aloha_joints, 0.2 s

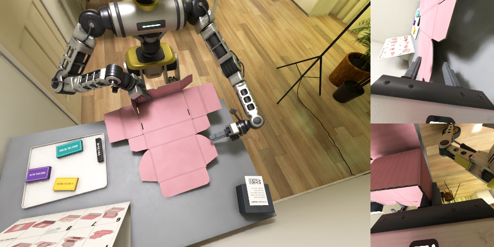R joints 24 46 -39 141 71 -86 -20, 265 -76 135, -1 54 -84, -100 0 2, 3. L joints 53 25 -42 35 113 -89 0, 549 165 81, -5 -91 -40, -17 41 -90, 53. Torso joints 392. Base. Camera 799 -104 801, -44 20 -87, 31 95 6
[0.932, 0.444, -0.724, 0.613, 1.981, -1.550, -0.007, 0.48, 0.412, 0.794, -0.672, 2.462, 1.233, -1.497, -0.341, 0.02, 0.392, 0.000, 0.000, 0.000]

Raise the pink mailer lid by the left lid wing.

[0.908, 0.405, -0.722, 0.669, 1.965, -1.491, 0.041, 0.40, 0.411, 0.794, -0.671, 2.462, 1.234, -1.495, -0.342, 0.00, 0.392, 0.000, 0.000, 0.000]
